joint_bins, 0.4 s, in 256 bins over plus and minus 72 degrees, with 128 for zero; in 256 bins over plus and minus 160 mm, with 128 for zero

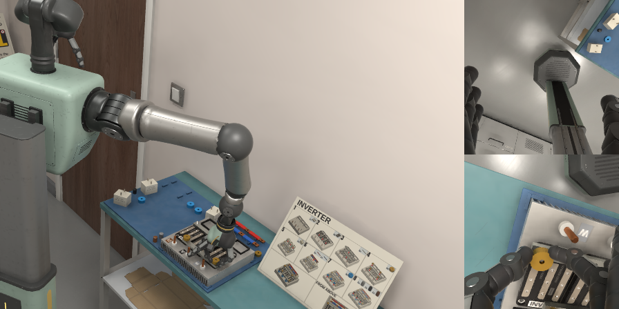R joints 38 104 -93 112 -36 -2 7, 193 -540 88, -1 10 -100, 5 99 10, 15, tips 0 -18 144, 23 84 143, 0 15 145, -23 78 145. L joints 150 37 -120 113 -84 46 -115, 436 209 547, 0 0 -100, 0 -100 0, 126, tips 0 76 145, 23 -74 147, 0 -74 147, -23 -74 147. Torso joints 920. Base. Camera -1083 -878 1239, 84 22 -49, 33 -93 14

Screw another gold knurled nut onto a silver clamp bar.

138 131 114 133 137 119 207 0 128 128 128 128 128 128 128 128 128 128 128 128 128 128 128 128 128 128 129 255 128 128 128 128 128 128 128 128 128 128 128 128 129 128 128 128
